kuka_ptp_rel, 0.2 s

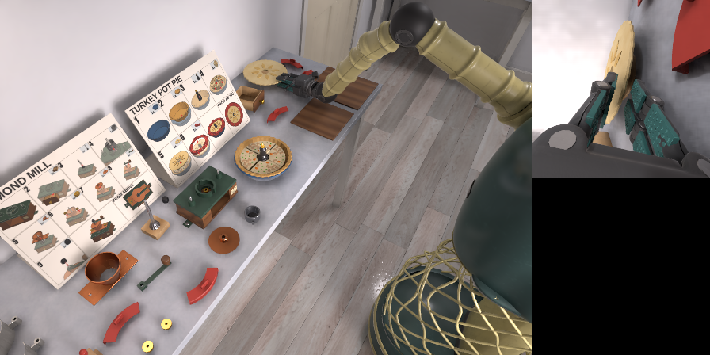R joints 120 -9 -13 93 8 48 102, 1019 -278 892, 97 -14 -21, -20 3 -98, 22. Torso joints 556. Base. Camera 314 902 1822, 37 -55 -75, -83 -56 0

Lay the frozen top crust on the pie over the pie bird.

PTP_REL {A1 -0.57, A2 0.27, A3 -0.01, A4 -1.26, A5 0.03, A6 -0.63, A7 -0.23}
